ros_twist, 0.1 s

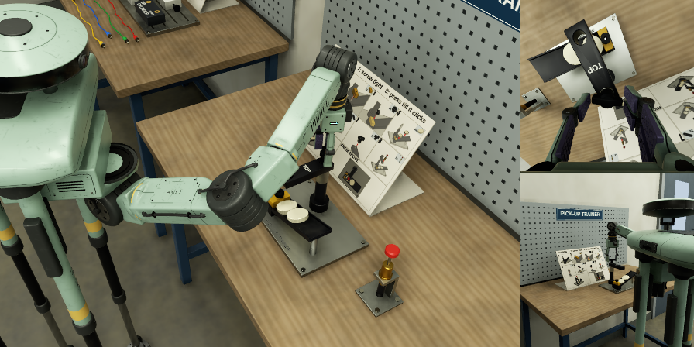R 732 56 205, 0 0 -100, 4 100 0, 55. Base. Camera 469 -876 1037, 8 72 -69, 99 -10 1

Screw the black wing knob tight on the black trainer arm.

twist: {linear: {x: 0.004, y: -0.005, z: -0.005}, angular: {x: 0.00, y: 0.01, z: 2.13}}
gripper: {position: 0.055}
cmd_vel: {linear: {x: 0.000, y: 0.000}, angular: {z: 0.00}}
